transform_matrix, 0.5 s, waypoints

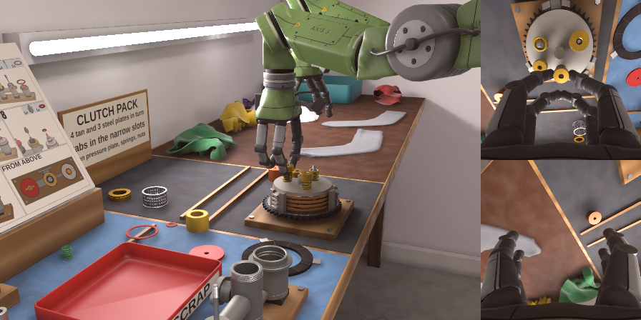R 416 -336 141, 0 0 -100, 63 78 0, 126, tips 18 -74 147, 18 74 146, -18 74 146, -18 -74 147. L 418 -66 100, 0 0 -100, 25 97 0, 18, tips 18 17 146, 18 -17 146, -18 -5 142, -18 6 142. Base. Camera 247 833 391, 25 -92 -29, -96 -26 -1
right matrix: -0.778 0.628 0.001 0.416 0.628 0.778 0.000 -0.336 -0.001 0.001 -1.000 0.141; gripper: 0.126; thumb: 0.018 -0.074 0.147; index: 0.018 0.074 0.146; middle: -0.018 0.074 0.146; ring: -0.018 -0.074 0.147
left matrix: -0.968 0.251 -0.003 0.418 0.251 0.968 0.001 -0.066 0.003 0.000 -1.000 0.100; gripper: 0.018; thumb: 0.018 0.017 0.146; index: 0.018 -0.017 0.146; middle: -0.018 -0.005 0.142; ring: -0.018 0.006 0.142
base: 0.000 0.000 0.000

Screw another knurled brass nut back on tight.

right matrix: -0.784 0.621 0.004 0.416 0.621 0.784 -0.002 -0.336 -0.004 0.001 -1.000 0.141; middle: -0.018 0.073 0.147
left matrix: -0.148 0.989 -0.001 0.404 0.989 0.148 0.006 -0.079 0.006 0.000 -1.000 0.100; gripper: 0.004; thumb: 0.018 0.002 0.140; index: 0.018 0.005 0.137; middle: -0.018 0.004 0.138; ring: -0.018 -0.004 0.138
